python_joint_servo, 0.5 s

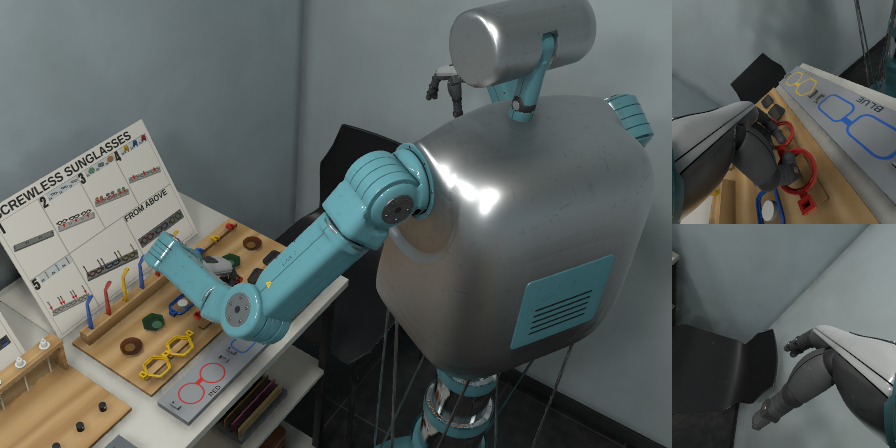R joints 35 10 -12 119 9 -112 16, 485 -201 309, 0 0 -100, 100 0 0, 96, tips 15 -12 123, 21 106 124, 4 106 125. L joints 4 40 3 75 78 -77 -80, 359 400 40, -6 -4 -100, -46 89 -1, 8, tips 18 -30 107, 18 -62 109, 6 -44 69. Torso joints 425. Base. Camera -757 772 1264, 66 -38 -65, -45 -89 7
right.servo_j([0.605, 0.171, -0.203, 2.080, 0.159, -1.949, 0.279])
right.gripper.move(0.096)
right.move_thumb(0.015, -0.012, 0.123)
right.move_index(0.021, 0.106, 0.124)
right.move_middle(0.004, 0.106, 0.125)
left.servo_j([0.075, 0.693, 0.049, 1.305, 1.369, -1.343, -1.404])
left.gripper.move(0.008)
left.move_thumb(0.018, -0.030, 0.107)
left.move_index(0.018, -0.062, 0.109)
left.move_middle(0.006, -0.044, 0.069)
torso.move(0.425)
base.move(0.000, 0.000, 0.000)

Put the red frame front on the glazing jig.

right.servo_j([0.605, 0.170, -0.203, 2.081, 0.159, -1.950, 0.279])
left.servo_j([0.031, 0.710, 0.081, 1.309, 1.400, -1.356, -1.427])
left.gripper.move(0.000)
left.move_thumb(0.018, -0.041, 0.102)
left.move_index(0.020, -0.050, 0.102)
left.move_middle(0.006, -0.044, 0.065)
